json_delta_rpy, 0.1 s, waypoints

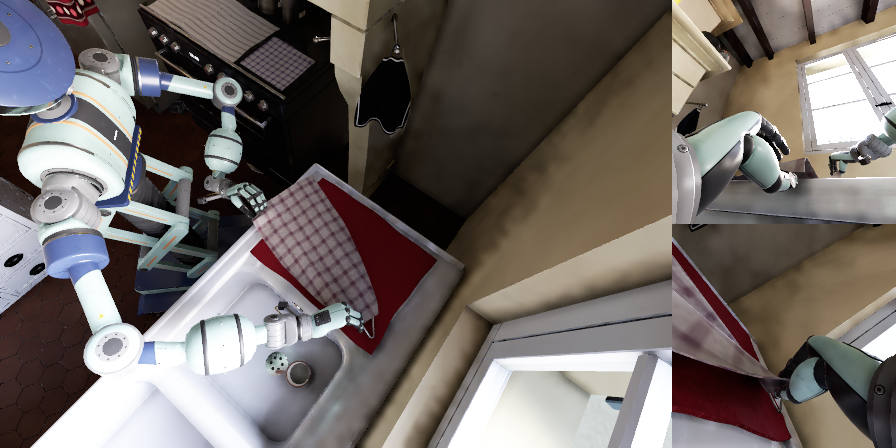R 708 -519 959, 69 -20 -70, 72 33 61, 0, tips 16 40 125, 22 52 126, 3 49 125, -12 47 122. L 444 -157 943, 56 -81 -17, -44 -11 -89, 28, tips 15 -25 125, 21 -69 125, 4 -68 125, -13 -67 122. Camera 607 -625 1842, 8 41 -91, 99 -12 4

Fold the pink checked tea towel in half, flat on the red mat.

{"right": {"position": {"x": -0.1, "y": 0.5, "z": -0.3}, "rotation": {"roll": 0.0, "pitch": 0.3, "yaw": 0.0}, "thumb": {"thumb_x": 2.9, "thumb_y": 35.1, "thumb_z": -17.5}, "index": {"index_x": -3.1, "index_y": -21.9, "index_z": -10.7}, "middle": {"middle_x": 1.1, "middle_y": -7.4, "middle_z": -4.1}}, "left": {"position": {"x": -4.5, "y": -0.1, "z": 4.8}, "rotation": {"roll": 0.0, "pitch": 0.4, "yaw": -0.5}, "grip": 0.20, "thumb": {"thumb_x": 0.0, "thumb_y": -5.0, "thumb_z": 0.0}, "index": {"index_x": 0.0, "index_y": 4.0, "index_z": 0.0}, "middle": {"middle_x": 0.0, "middle_y": 5.0, "middle_z": 0.0}, "ring": {"ring_x": 0.0, "ring_y": 5.0, "ring_z": 0.0}}}
